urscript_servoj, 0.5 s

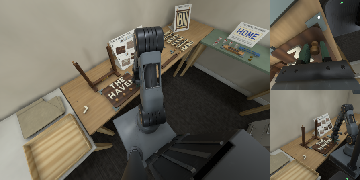R joints 21 32 128 0 20 77, 383 -124 806, 0 0 -100, -99 14 0, 31. Torso joints 486. Base. Head -31 60. Camera -3 132 1497, 43 -26 -87, -52 -86 0
servoj([0.3668, 0.5558, 2.2304, -0.0016, 0.3569, 1.3465])
rq_move(170)
set_torso([0.486])
set_base([0.000, 0.000, 0.0000])
set_head([-0.5439, 1.0476])

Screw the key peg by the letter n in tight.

servoj([0.3655, 0.5548, 2.2313, -0.0080, 0.3571, 0.3047])
